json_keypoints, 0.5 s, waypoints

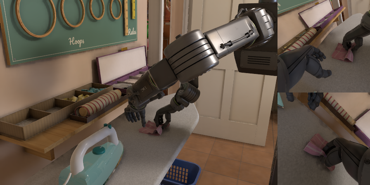R 391 122 894, 5 6 -100, 100 5 5, 3, tips 14 36 101, 18 50 103, 4 53 104, -10 52 102, -24 53 92. L 425 257 969, -8 -26 -96, -83 55 -8, 39, tips 12 -13 105, 18 -65 106, 3 -66 106, -11 -66 102, -23 -68 92. Base. Camera -9 1013 1366, 48 -82 -30, -86 -50 0
{"right": {"points": [385.9, 114.7, 1013.9, 380.2, 120.9, 893.7, 402.8, 122.1, 894.8], "thumb": [13.9, 36.1, 100.6], "index": [17.9, 49.7, 103.4], "middle": [3.6, 52.9, 103.7], "ring": [-10.5, 51.9, 102.1], "little": [-23.6, 53.4, 91.8]}, "left": {"points": [434.2, 287.5, 1084.5, 400.3, 272.8, 966.6, 449.9, 240.3, 971.4], "thumb": [12.4, -13.5, 104.7], "index": [17.7, -65.5, 105.7], "middle": [3.2, -65.7, 105.5], "ring": [-10.7, -65.9, 102.0], "little": [-23.0, -67.7, 92.1]}, "base": [0.0, 0.0, 0.000]}

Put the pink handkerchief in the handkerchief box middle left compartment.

{"right": {"points": [404.6, 116.2, 1016.1, 385.1, 121.9, 897.4, 405.0, 123.1, 895.8], "thumb": [14.7, 44.8, 98.2], "index": [17.1, 42.6, 102.0], "middle": [3.6, 47.5, 103.4], "ring": [-10.5, 47.2, 102.2], "little": [-22.7, 49.4, 91.8]}, "left": {"points": [434.4, 287.8, 1084.7, 400.4, 273.1, 966.7, 450.2, 240.5, 971.5], "thumb": [12.5, -13.2, 104.7], "index": [17.7, -65.6, 105.7], "middle": [3.3, -65.8, 105.5], "ring": [-10.7, -66.1, 102.0], "little": [-23.0, -67.8, 92.1]}, "base": [-0.1, -0.1, 0.000]}
